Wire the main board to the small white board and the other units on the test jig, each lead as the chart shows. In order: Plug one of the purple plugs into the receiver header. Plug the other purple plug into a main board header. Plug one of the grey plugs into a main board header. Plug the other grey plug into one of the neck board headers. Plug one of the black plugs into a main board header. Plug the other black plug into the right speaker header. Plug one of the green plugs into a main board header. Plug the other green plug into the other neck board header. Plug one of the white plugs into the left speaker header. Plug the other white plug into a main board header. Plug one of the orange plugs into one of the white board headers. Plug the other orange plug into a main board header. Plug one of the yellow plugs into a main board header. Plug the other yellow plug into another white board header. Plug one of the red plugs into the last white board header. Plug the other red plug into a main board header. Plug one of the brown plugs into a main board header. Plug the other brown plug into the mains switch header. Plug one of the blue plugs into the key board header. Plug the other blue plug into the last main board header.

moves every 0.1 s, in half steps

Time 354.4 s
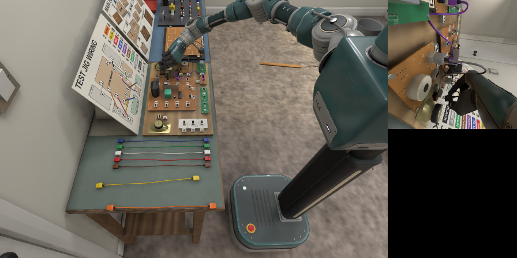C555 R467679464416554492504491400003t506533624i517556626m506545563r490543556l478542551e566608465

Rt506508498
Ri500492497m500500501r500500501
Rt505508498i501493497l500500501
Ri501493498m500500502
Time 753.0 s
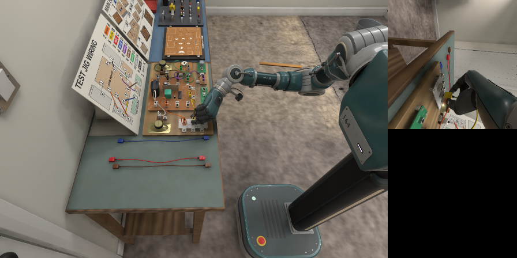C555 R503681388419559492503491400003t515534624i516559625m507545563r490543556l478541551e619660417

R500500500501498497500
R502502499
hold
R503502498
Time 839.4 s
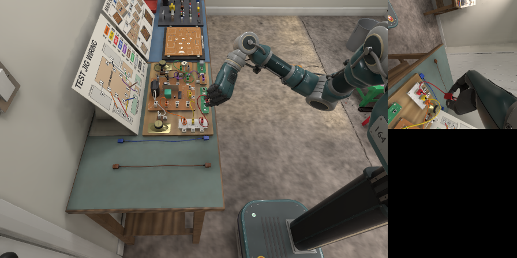C555 R514654388432573497505500400004t513532625i517557626m506545562r489543556l478542551e614645387

R463486512
R461486513500502500500
R461488513500504500500
R462490515
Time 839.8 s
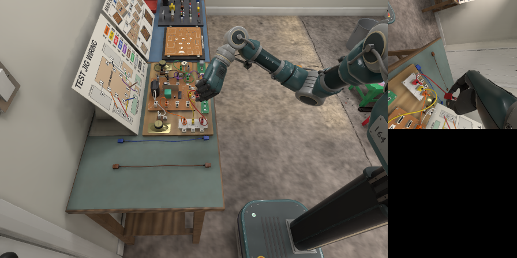C555 R505652391433574498502500400004t513532625i517557626m506545562r489543556l478542551e606643391

R464496518
R465500520e462492510
R465502520
R465504520
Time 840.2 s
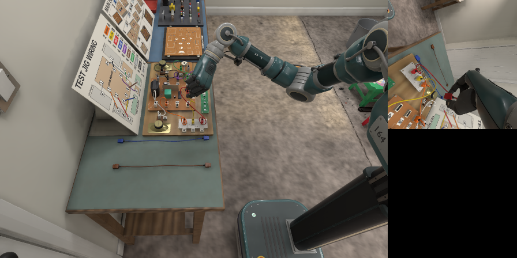C555 R497652396433574498502500400004t513532625i517557626m506545562r489543556l478542551e598641394

R466504522
R468504521
R468506521
R470510520499502503500
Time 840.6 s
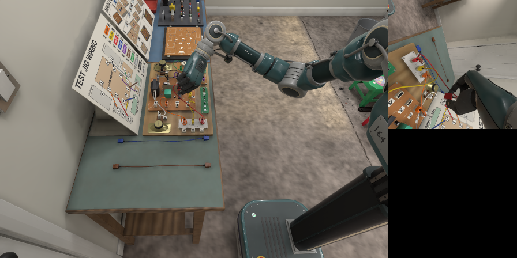C555 R489654401432574498502500400004t513532625i517557626m506545562r489543556l478542551e590638397

R475516521499502505500
R481522520500502507500
R488530519498504508500
R493534516497504511500e494510485
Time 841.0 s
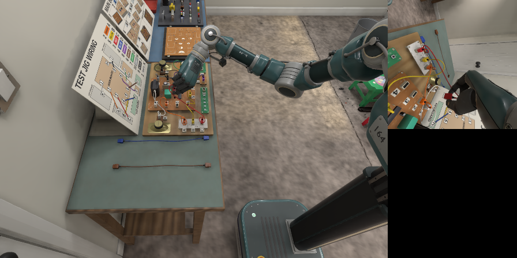C555 R485660406428570498500498400004t513532625i517557626m506545562r489543556l478542551e587638396

R499536514497502511500
R503538512496502509500
R506540510498504508500
R508540507499502505500
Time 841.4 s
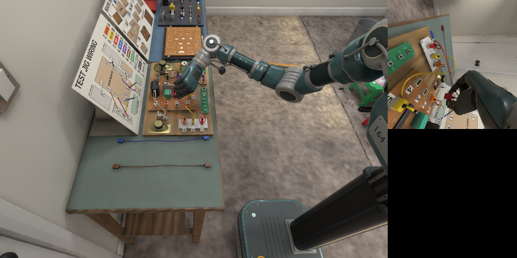C555 R485668409424565498499495400004t513532625i517557626m506545562r489543556l478542551e588640393

R510534501
R509528499
R509522499
R508516498
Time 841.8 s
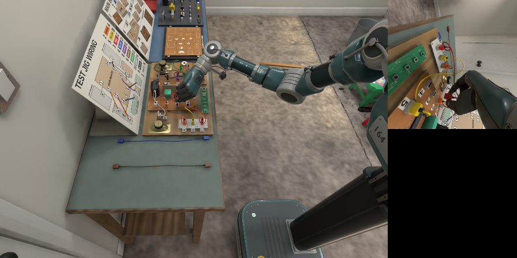C555 R487674409424565498499495400004t513532625i517557626m506545562r489543556l478542551e589641392

R505508497
hold
hold
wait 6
R501502497498502501500
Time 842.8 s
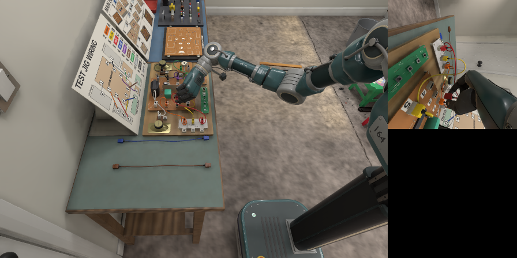C555 R487675409424565498499495400004t513532625i517557626m506545562r489543556l478542551e589641392

R501506497
R502508499499502498500
R502506499499502498500
R502506499499502498500
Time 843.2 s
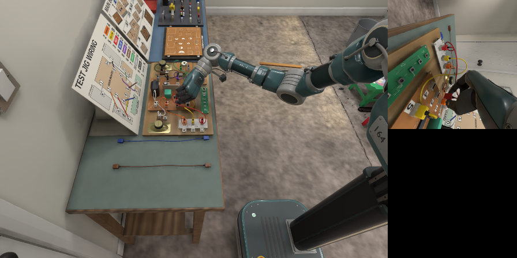C555 R487677409424565498497494400004t513532625i517557626m506545562r489543556l478542551e589642391

R502508499497502499500
R502508499497502499500
R502508499499502498500
R503508498498502497500e492502493
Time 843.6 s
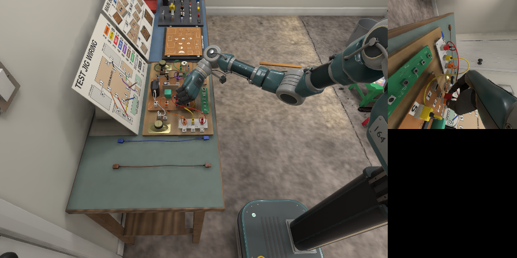C555 R486679410425566498496492400004t513532625i517557626m506545562r489543556l478542551e589642391

R502506496
R501502497
R502500499500502500500
R502498499
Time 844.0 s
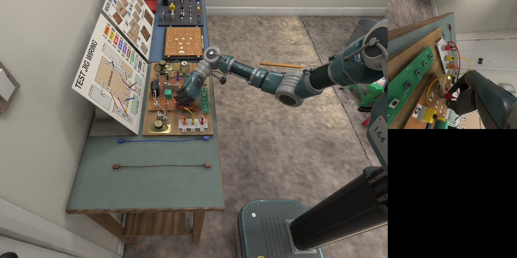C555 R487680409426567498495491401004t513532625i517557626m506545562r489543556l478542551e588642390

hold
hold
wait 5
R502500499
hold
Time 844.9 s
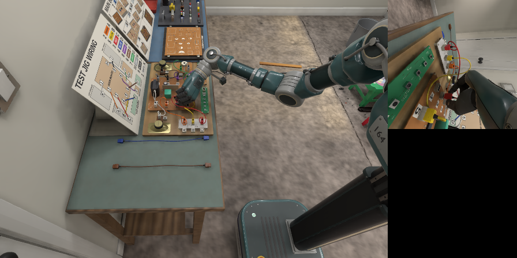C555 R487680410426567498494491401004t513532625i517557626m506545562r489543556l478542551e588642390

R503500498
R503502498
hold
R501500497
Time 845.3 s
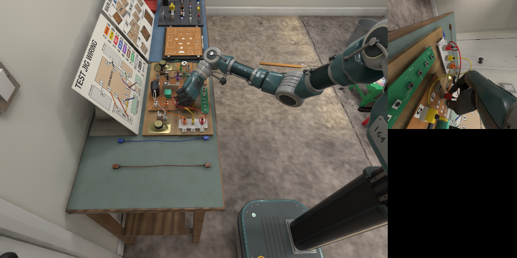C555 R487681410426567498494491401004t513532625i517557626m506545562r489543556l478542551e588642390

R501500497
hold
R501500497
R502502499
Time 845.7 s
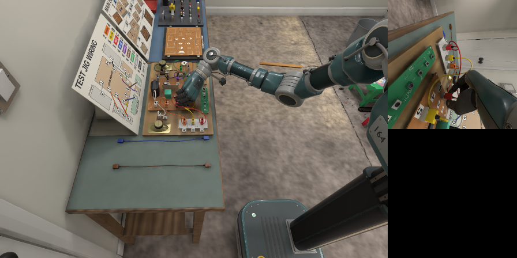C555 R486681410426567498494491401004t513532625i517557626m506545562r489543556l478542551e588642390

R503502498
R503502498
R502502499
hold
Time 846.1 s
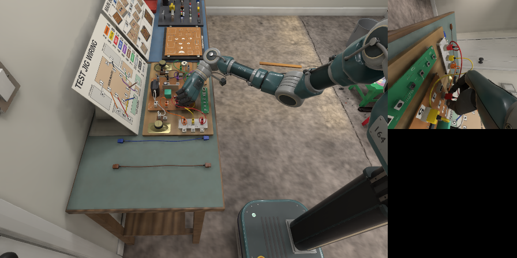C555 R487682410425567498494491401004t512532625i517558626m506545562r489543556l478542551e588642390

R502502499
hold
R502498499
hold
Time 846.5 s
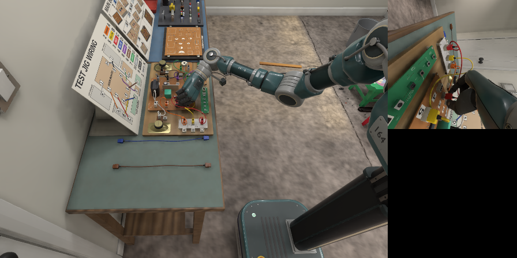C555 R487682410426567498494491401004t512532625i517558626m506545562r489543556l478542551e587642390

hold
hold
Rt505516495
hold
hold
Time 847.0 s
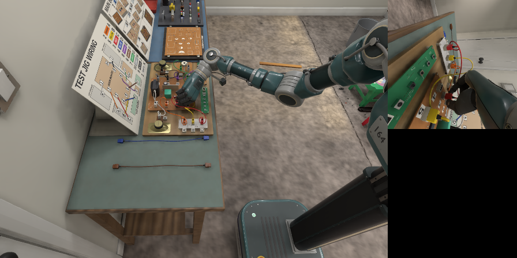C555 R487682410426567498494491401004t513532625i517558626m506545562r489543556l478542551e587642390

hold
hold
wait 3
Rt504518495i502483494
Ri502483493
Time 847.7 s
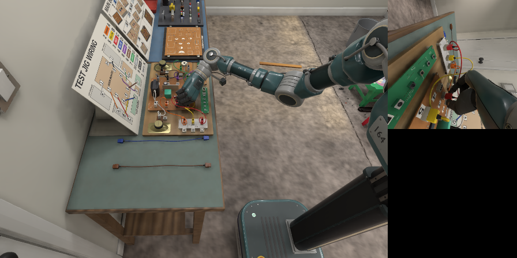C555 R487682410426567498494491401004t513533625i517558626m506545562r489543556l478542551e587642390

hold
hold
hold
R501500497498500501500
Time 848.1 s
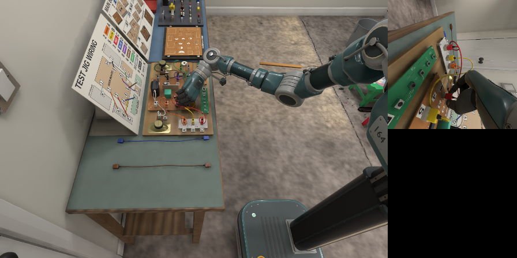C555 R487682410426567498494491401004t513533625i517558626m506545562r489543556l478542551e588642390

R501500497498502501500
R502502499496502500500
R503504498496502500500
R502504499496502500500
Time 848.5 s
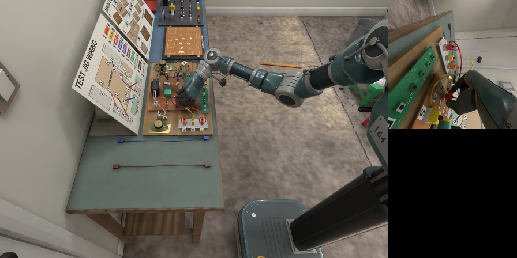C555 R487682410425566497493488401004t512533625i516557626m506545562r489543556l478542551e587642390

hold
R502504499497502499500
R504506500495502499500
hold
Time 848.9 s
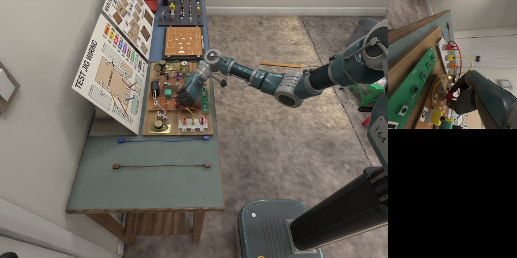C555 R487682410425566496492485402004t512533625i516558626m506545562r489543556l478542551e587642390

R502506499497502499500
hold
R503508498t507517494
R503508498497502499500
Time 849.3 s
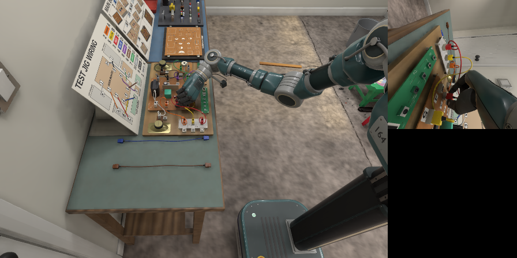C555 R487683410425566496491484402003t512533624i516558626m506545562r489543556l478542551e587642389

R503508498
R503510498
R503510498497500499500
R503510498
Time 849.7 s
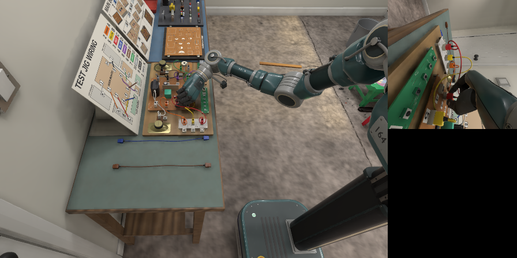C555 R487683410425566495490482402003t512534624i516558626m506545562r489543556l478542551e587642389

R503512498499502498500
hold
hold
hold
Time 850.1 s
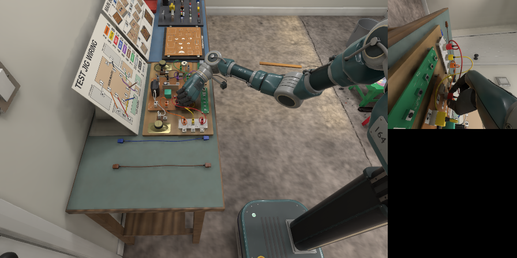C555 R487684410425566496489481402003t512534624i516559626m506545562r489543556l478542551e587643389

hold
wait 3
R503506498502498499500
R503506498503498498500
R503504498506498499500
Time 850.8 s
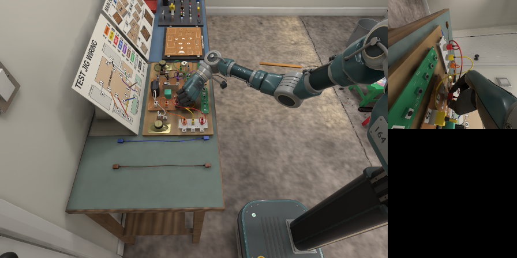C555 R487684410425566496490483402003t512534624i516559626m506545562r489543556l478542551e586642389

R503502498506496499500
R502502496506496499500
R502502496506498499500
R503500498506498499500
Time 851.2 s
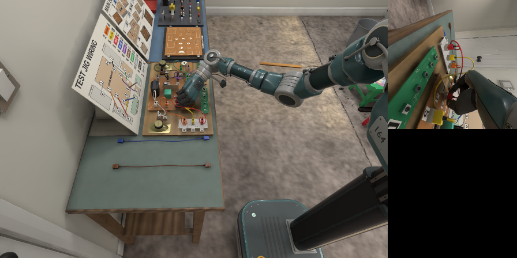C555 R487683410425566497492487401003t513533624i516558626m506545562r489543556l478542551e587642390

R503500498506496499500
R503500498504498500500
hold
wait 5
R503498498
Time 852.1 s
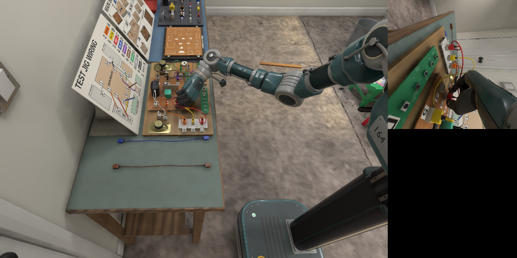C555 R487683410425567498493490401004t514533624i516558626m506545562r489543556l478542551e587642390

R503496498
R503496498
hold
hold
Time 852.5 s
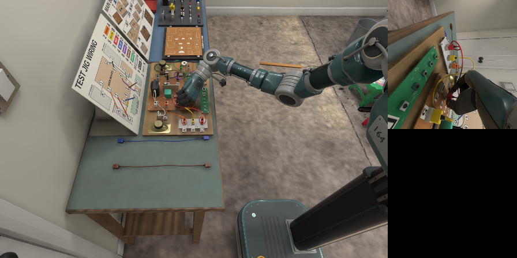C555 R487683410426567498493490401004t514533624i516558626m506545562r489543556l478542551e588642390

hold
Rt504516495
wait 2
Rt502508498i501490497
Rt500501500i500501500
Rt500499500
Rt500499500i500501500
Rt501498500i500501500
Rt501498500i500502500
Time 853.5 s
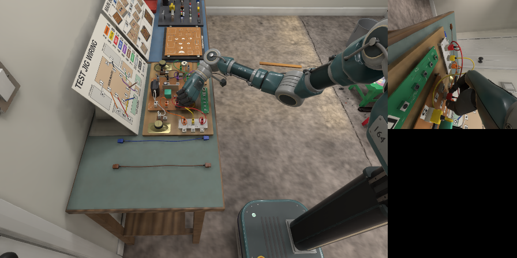C555 R487683410426567498493490401008t514530625i516561626m506545562r489543556l478542551e588642390

Rt501497499i500504499
Rt500499499i499504499m500500502r500499501l500499501
Rr500499502l500500503
Ri499501500m500498507r500498506l500499504
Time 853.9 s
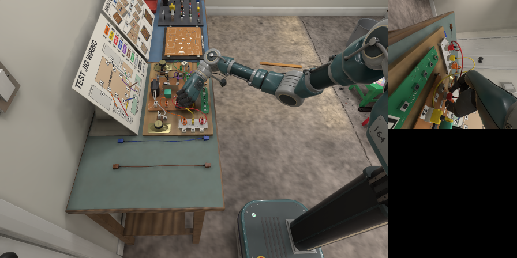C555 R487683410426567498493490401011t514529624i516565625m506545564r490542557l478541553e588642390

Rt501500500m500499504r500499504l501497504
Rt501500501i500499500m500499507l501498505
Rm500500505r501498503
Rm500500505r501498503
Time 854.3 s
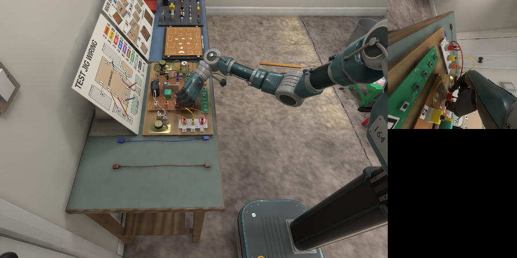C555 R487683410426567498493490401010t515529625i515565625m507543572r490540563l478539558e588642390

Rr500499503l501500502
R505494497i499500500
R510486497r500501501l500500501
R518478499t500499500i500501500r500501501
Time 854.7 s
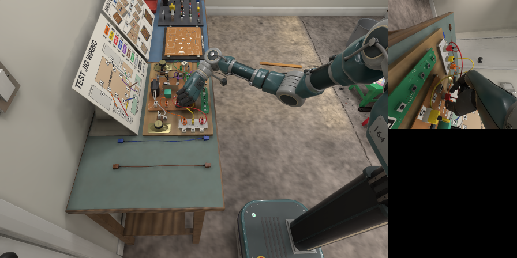C555 R488681410426567498493490401010t515529625i515565625m507543574r490539565l479539560e589642390

R524470502r500501501
R532462503502498499500e522500506
R539456503503496498500
R541454504505494497500
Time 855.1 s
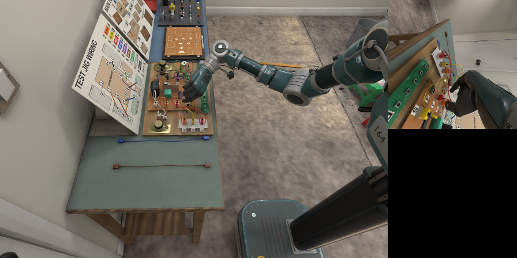C555 R495673411426568498495492400011t515528625i515565625m507544574r490540566l479539560e595643391

R543452507507494496500
R543452507508494493500
R546452504508494493500
R544452496507494492500
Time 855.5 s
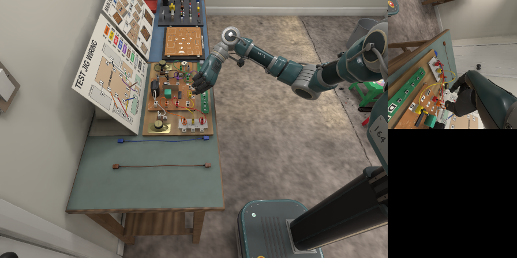C555 R505663412430571499499498400012t515528625i515565625m507544574r490540566l479539560e603640396

R541454488505494488500e521490516
R539458480503496482500
R536462470502498480500
R535464461501498478500
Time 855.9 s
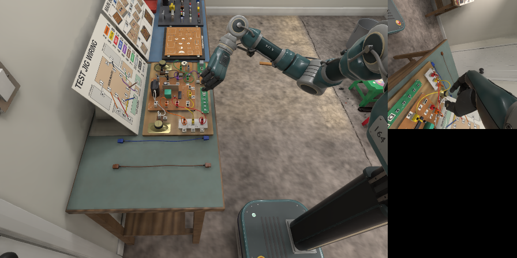C555 R513654407440580499502500400012t515528625i515565625m507544574r490540566l479539560e608638399

R533466453499498475500
R532468451500500472500
R529472451500500472500e506476527
R524478449501500474500e504468535
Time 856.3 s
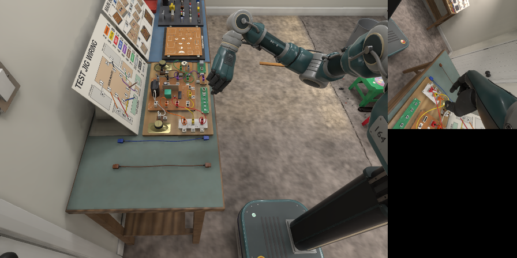C555 R520648397457590500502500400012t515528625i515565625m507544574r490540566l479539560e609634404

R518482448500500472500e492468535
R512486445499500470500e485462541
R503492441499500470500
R496498438500500472500
